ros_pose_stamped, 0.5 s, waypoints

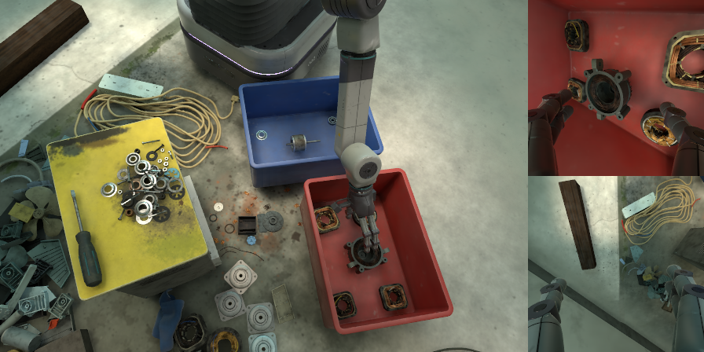R 692 -393 651, 0 0 -100, 0 100 0, 126, tips 0 -75 146, 12 74 147, -12 74 147. L 460 696 111, 28 43 -86, -52 -68 -51, 115, tips 0 67 145, 12 -65 147, -12 -65 147. Camera 850 593 1037, -36 -21 -91, -59 81 4
right_pose: {position: {x: 0.6915, y: -0.3930, z: 0.6512}, orientation: {x: 0.000, y: -1.000, z: 0.000, w: 0.002}}
right_gripper: {position: 0.1261}
right_thumb: {thumb_x: 0.0000, thumb_y: -0.0749, thumb_z: 0.1456}
right_index: {index_x: 0.0115, index_y: 0.0736, index_z: 0.1467}
right_middle: {middle_x: -0.0115, middle_y: 0.0736, middle_z: 0.1467}
left_pose: {position: {x: 0.4605, y: 0.6958, z: 0.1115}, orientation: {x: -0.914, y: 0.306, z: -0.066, w: 0.260}}
left_gripper: {position: 0.1151}
left_thumb: {thumb_x: 0.0000, thumb_y: 0.0673, thumb_z: 0.1455}
left_index: {index_x: 0.0115, index_y: -0.0647, index_z: 0.1472}
left_middle: {middle_x: -0.0115, middle_y: -0.0650, middle_z: 0.1471}

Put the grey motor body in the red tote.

right_pose: {position: {x: 0.6920, y: -0.3926, z: 0.6515}, orientation: {x: 0.000, y: -1.000, z: 0.000, w: 0.001}}
left_pose: {position: {x: 0.4613, y: 0.7014, z: 0.1215}, orientation: {x: -0.915, y: 0.307, z: -0.063, w: 0.255}}
left_gripper: {position: 0.1175}
left_thumb: {thumb_x: 0.0000, thumb_y: 0.0677, thumb_z: 0.1459}
left_index: {index_x: 0.0115, index_y: -0.0676, index_z: 0.1461}
left_middle: {middle_x: -0.0115, middle_y: -0.0670, middle_z: 0.1460}
